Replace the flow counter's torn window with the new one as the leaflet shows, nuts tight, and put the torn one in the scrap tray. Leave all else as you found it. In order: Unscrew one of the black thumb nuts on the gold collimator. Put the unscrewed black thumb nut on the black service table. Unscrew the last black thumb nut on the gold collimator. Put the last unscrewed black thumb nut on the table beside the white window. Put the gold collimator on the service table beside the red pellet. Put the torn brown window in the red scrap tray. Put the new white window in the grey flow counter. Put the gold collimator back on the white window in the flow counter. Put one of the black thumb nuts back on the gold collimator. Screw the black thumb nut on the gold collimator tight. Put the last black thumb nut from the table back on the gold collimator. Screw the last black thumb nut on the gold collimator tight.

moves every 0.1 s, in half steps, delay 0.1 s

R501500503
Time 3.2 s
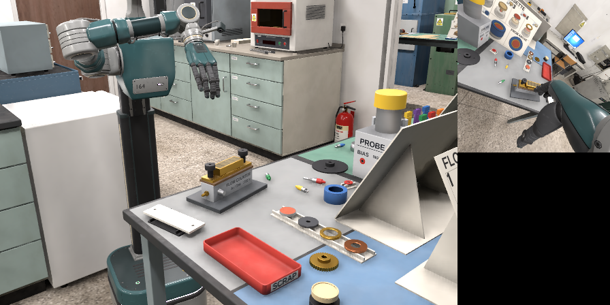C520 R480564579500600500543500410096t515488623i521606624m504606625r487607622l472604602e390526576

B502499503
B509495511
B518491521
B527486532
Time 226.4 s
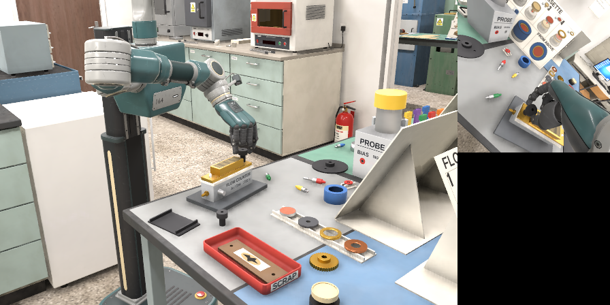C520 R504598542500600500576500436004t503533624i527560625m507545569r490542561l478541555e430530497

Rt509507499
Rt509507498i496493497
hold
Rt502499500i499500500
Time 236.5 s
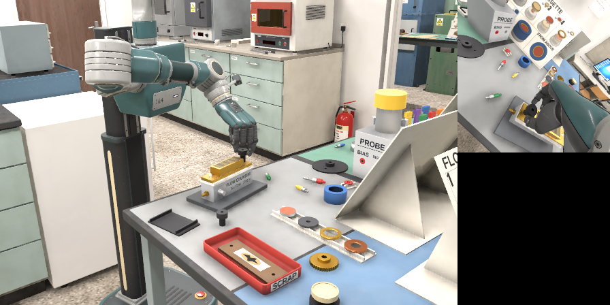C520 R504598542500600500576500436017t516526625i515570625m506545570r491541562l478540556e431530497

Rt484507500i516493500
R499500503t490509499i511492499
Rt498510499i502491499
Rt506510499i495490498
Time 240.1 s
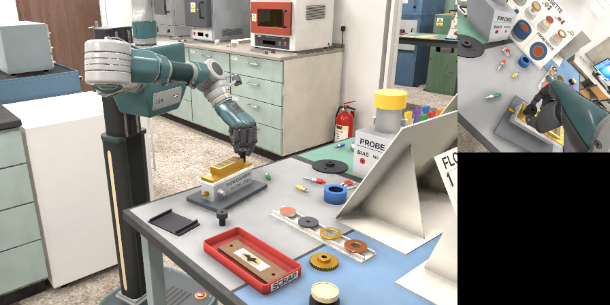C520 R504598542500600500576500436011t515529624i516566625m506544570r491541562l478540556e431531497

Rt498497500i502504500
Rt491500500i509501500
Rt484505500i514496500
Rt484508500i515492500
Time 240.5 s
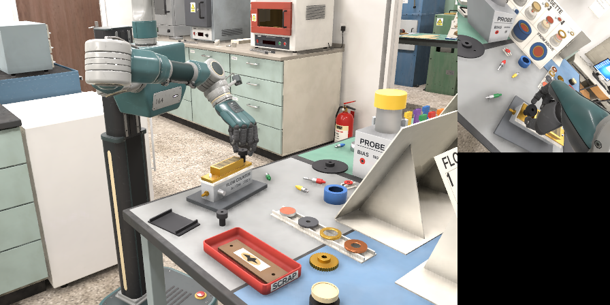C520 R504598542500600500576500436018t513525625i518571625m506545570r491541562l478540556e431530497

Rt491509499i509491499
Rt501510499i501491499
Rt507511499i495490498
Rt508509499i493490498
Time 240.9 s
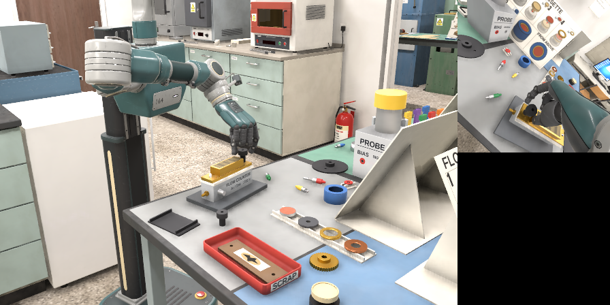C520 R504598542500600500576500436003t499535624i532561625m506545570r491541562l478540556e431530497

Rt509505500i495494498
Rt509505500i495495498
Rt511505499i495496497
Rt511505499i494496498
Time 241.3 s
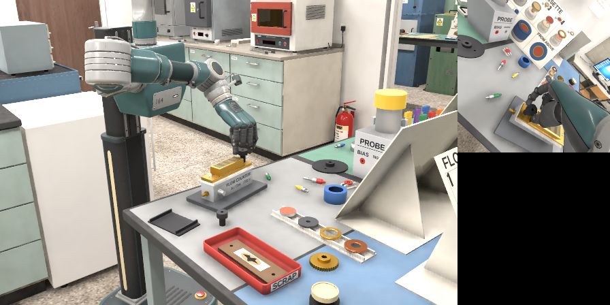C520 R504598542500600500576500436002t501534624i528559625m506545570r491541562l478540556e431530497

Rt512506498i493495498
Rt512507498i493494498
Rt512508497i494493497
Rt510510497i495492497
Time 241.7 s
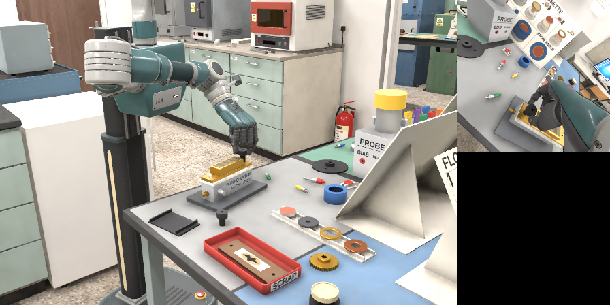C520 R504598542500600500576500436009t508530625i521564625m506545570r491541562l478540556e431530497

Rt508510497
Rt504498500i498503500
Rt502496499i499506500
Rt500496499i500505500
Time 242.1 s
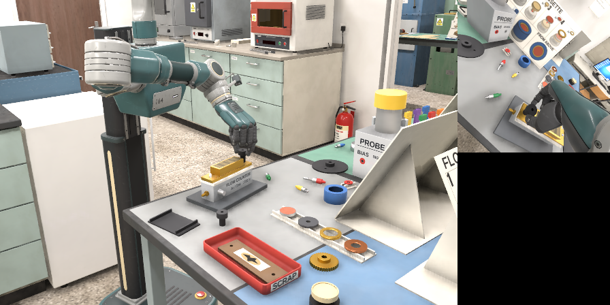C520 R504598542500600500576500436011t515529625i515565625m506545570r491541562l478540556e431531497

Rt493498500i506503500
Rt487502500i513498500
Rt484507500i516493500
Rt488509500i511491500
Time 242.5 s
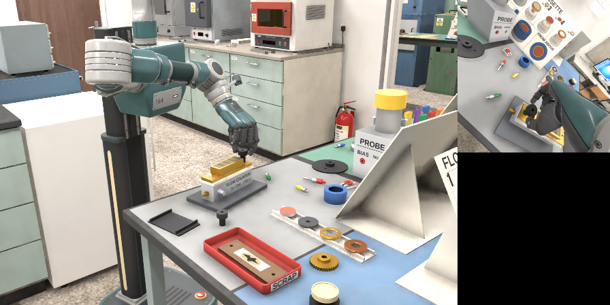C520 R504598542500600500576500436017t509525624i521570625m506545570r491541562l478540556e431530497

R499500503t496509500i503491499
Rt504510500i496490499
Rt508510499i494490498
Rt509506500i495494499
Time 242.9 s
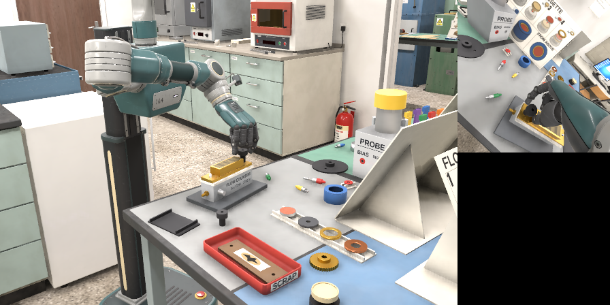C520 R504598542500600500576500436002t499535624i530559624m506545570r491541562l478540556e431530497

Rt509505500i496495498
Rt510505499i495495497
Rt511505498i495495497
Rt511506498i493495497
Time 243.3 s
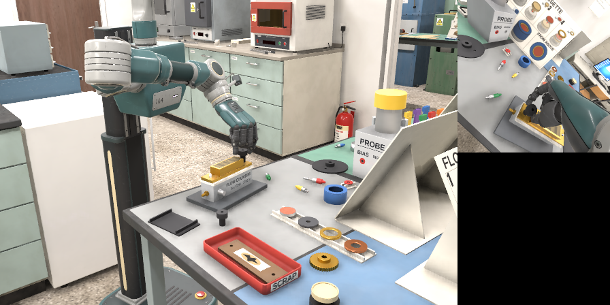C520 R504598542500600500576500436003t502534625i527560625m506545570r491541562l478540556e431531497

Rt512507498i493495498
Rt511508498i493494498
Rt511509497i495493498
Rt509510497
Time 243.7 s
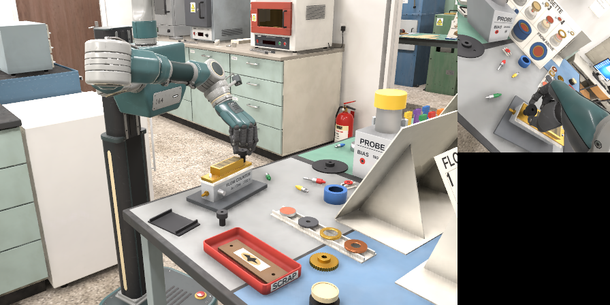C520 R504598542500600500576500436010t509530625i520565625m506545570r491541562l478540556e431531497

Rt504499500i497502500
Rt503496500i498505500
Rt502496500i498505500
Rt497497500i503503500
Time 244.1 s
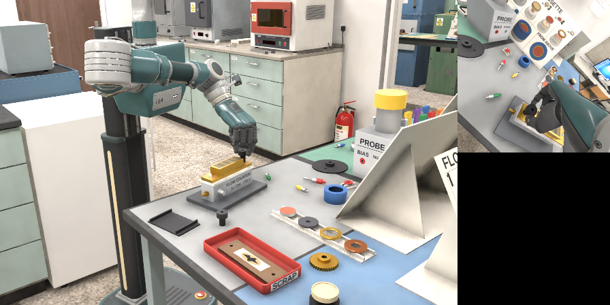C520 R504598542500600500577500436013t515527625i515567625m506545570r491541562l478540556e431531497

Rt489501500i510500500
Rt484505500i516495500
Rt485508500i515492500
Rt493509499i507492499
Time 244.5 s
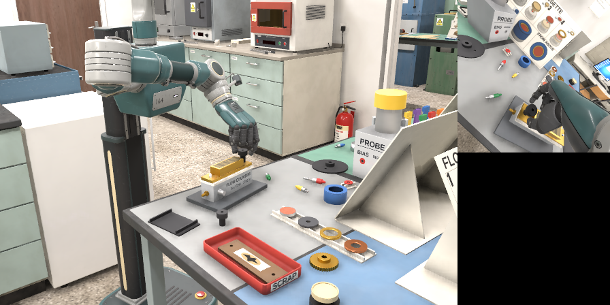C520 R504598542500600500576500436015t506526625i525569625m506545570r491541562l478540556e431531497

Rt502510499i499491498
Rt508511499i494490498
Rt509507500i494492499
Rt509505500
